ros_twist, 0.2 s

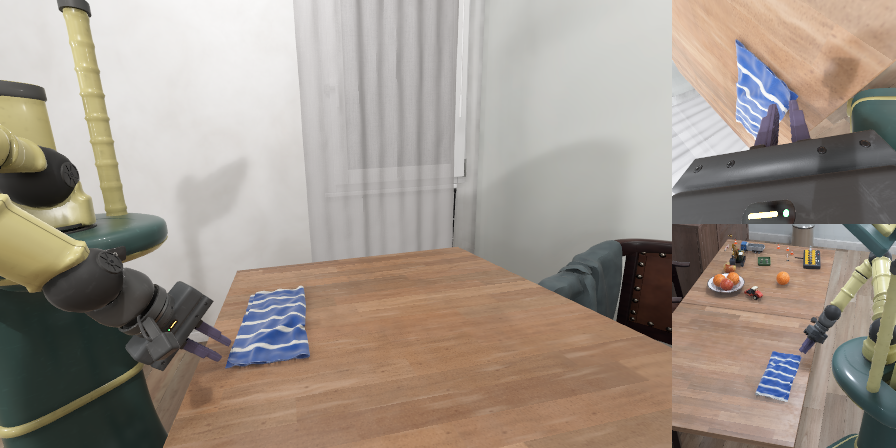R 414 100 45, 6 64 -76, -8 -76 -65, 16. Camera 847 -145 339, -57 80 -21, 82 57 -5

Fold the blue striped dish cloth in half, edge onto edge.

twist: {linear: {x: -0.010, y: 0.005, z: 0.012}, angular: {x: -0.47, y: 0.03, z: -0.17}}
gripper: {position: 0.019}
